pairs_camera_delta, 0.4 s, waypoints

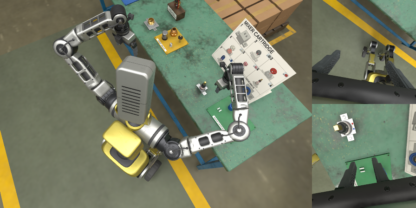R 374 -86 1032, 0 36 93, 87 -46 18, 38. L -153 -293 934, 1 37 93, 78 58 -23, 110. Base. Camera 1048, -1 -37 -93

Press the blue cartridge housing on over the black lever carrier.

R: position x=+41 y=+32 z=-3 rotation rx=-0.3 ry=+0.0 rz=+0.0 | base forward=+0 left=+0 turn_left=+0.0
